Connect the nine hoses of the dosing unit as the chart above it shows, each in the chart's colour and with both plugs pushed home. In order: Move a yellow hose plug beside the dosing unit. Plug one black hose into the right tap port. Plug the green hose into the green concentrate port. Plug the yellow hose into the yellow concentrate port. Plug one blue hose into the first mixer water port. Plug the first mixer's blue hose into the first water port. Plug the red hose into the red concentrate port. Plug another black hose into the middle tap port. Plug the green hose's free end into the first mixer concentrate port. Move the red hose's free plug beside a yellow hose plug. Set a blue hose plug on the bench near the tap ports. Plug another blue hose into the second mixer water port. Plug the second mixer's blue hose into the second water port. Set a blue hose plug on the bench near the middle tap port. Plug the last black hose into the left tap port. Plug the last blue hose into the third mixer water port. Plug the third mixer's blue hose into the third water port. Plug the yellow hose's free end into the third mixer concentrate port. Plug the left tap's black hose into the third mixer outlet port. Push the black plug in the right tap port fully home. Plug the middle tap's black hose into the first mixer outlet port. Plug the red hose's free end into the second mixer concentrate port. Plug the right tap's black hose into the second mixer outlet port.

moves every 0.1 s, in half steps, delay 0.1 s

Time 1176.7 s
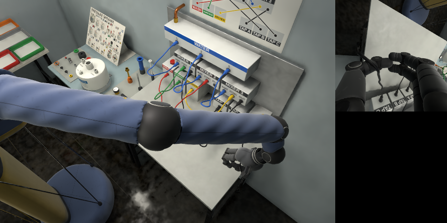C553 R558751363462589527425454547000t500492657i515503659m485503659e486621332

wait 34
R492494496
R490492492
R488490490498502500500
R488488490498502498500
R488488490
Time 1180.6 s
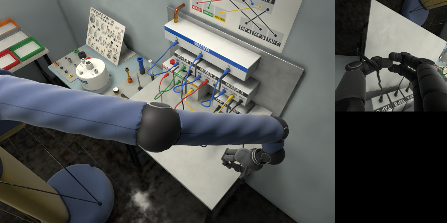C553 R557751362462589526425454547000t500492657i515503659m485503659e486620331

R488488488
R498498502
hold
hold
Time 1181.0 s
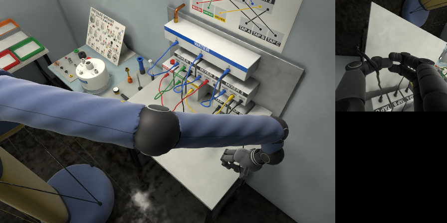C553 R556750361463589526424455547000t500492657i515503659m485503659e486619329

hold
R494494498500500500500
R494494498
hold
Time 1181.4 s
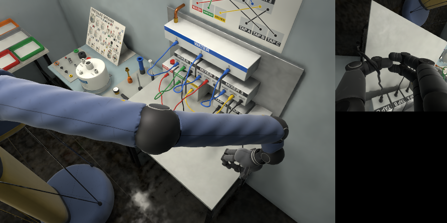C553 R556750361463589526425455547000t500492657i515503659m485503659e486620330

hold
R494496500
hold
hold
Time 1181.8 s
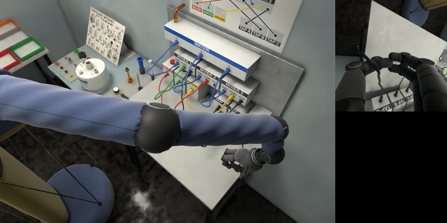C553 R557750361463589526424455547000t500492657i515503659m485503659e486620330

hold
hold
hold
hold
hold
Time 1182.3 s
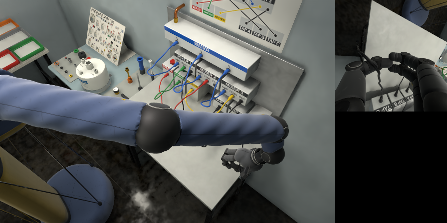C553 R557750361463589526424455547000t500492657i515503659m485503659e486620330

hold
hold
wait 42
R494498498
R494504496
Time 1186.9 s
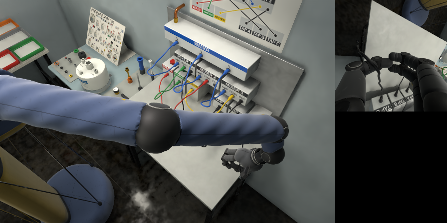C553 R557750361463589526424455547000t500492657i515503659m485503659e486620330

R494506496500502498500
R496506496
R494506494
R494508494
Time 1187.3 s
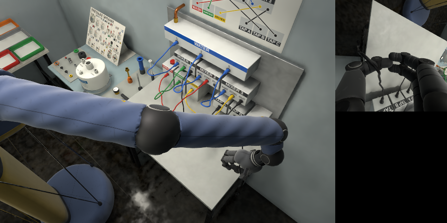C553 R557753361463589526424455548000t500492657i515503659m485503659e486621330

R494508494498500498500
R494508496
R494508496
R494506496500500498500
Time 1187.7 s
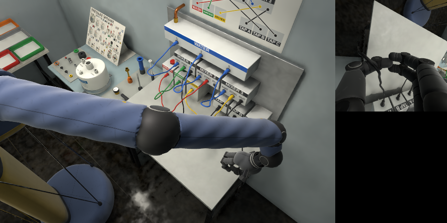C553 R556755360463590525424456548000t500492657i515503659m485503659e486622330

R494506496
R494506496
R494506496
R494506496500500498500
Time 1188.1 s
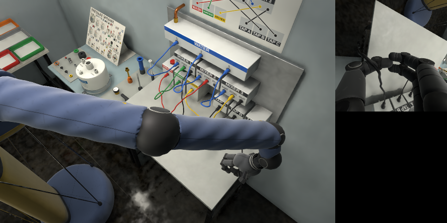C553 R557758359464590525424456547000t500492657i515503659m485503659e486624330

R494508494
R492508494498500498500
R492506496
R494504496
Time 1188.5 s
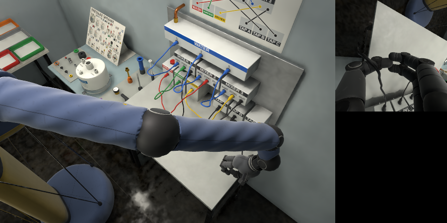C553 R556760358464590524423457547000t500492657i515503659m485503659e485625330

R494506494500502498500
R494506494
R494506492500500498500
R494506494
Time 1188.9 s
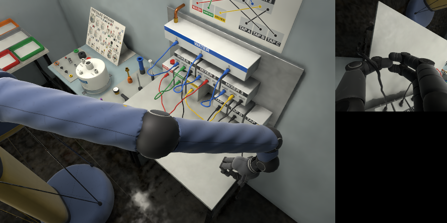C553 R556762357465591524423458547000t500492657i515503659m485503659e485627330

R492506494
R492506492500502498500
R494504490
R494504490500500498500
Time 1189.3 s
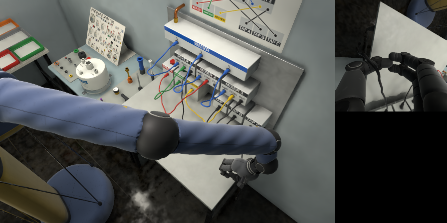C553 R556765356465591524422458547000t500492657i515503659m485503659e485628330

R494504492
R494506492
R494506492500502498500
R494504492
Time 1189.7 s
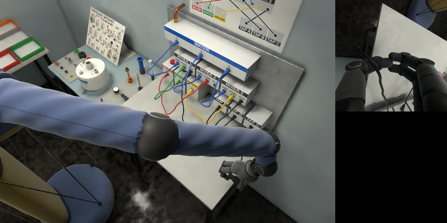C553 R556767355466591523422459547000t500492657i515503659m485503659e485629330

R492504490500500498500
R492504490
R492504488
R492502490
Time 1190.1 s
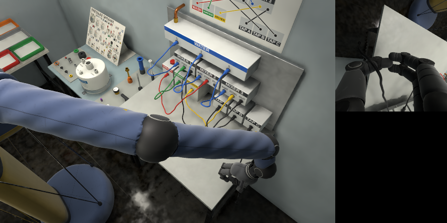C553 R555769353466591523421459546000t500492657i515503659m485503659e484630329

R492502490500500498500
R492504490
R492504490
R492502490
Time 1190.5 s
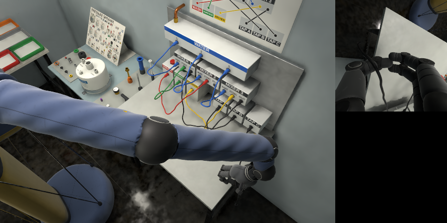C553 R555770352466591522421460546000t500492657i515503659m485503659e484631328

R490502488
R490502486498500498500
R490502486
R490502486
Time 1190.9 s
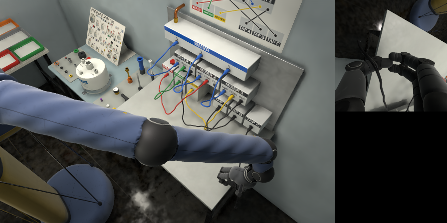C553 R554772350467592521420460545000t500493657i515503659m485503659e484631327

R496494500500500500500
R498490504500502500500
R496492502
hold
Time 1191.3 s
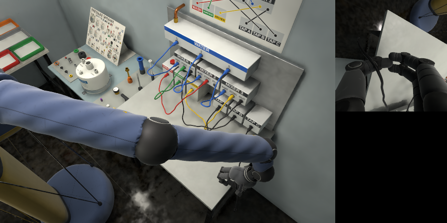C553 R554772350467592521420460545000t500492657i515503659m485503659e484631327

hold
hold
hold
hold
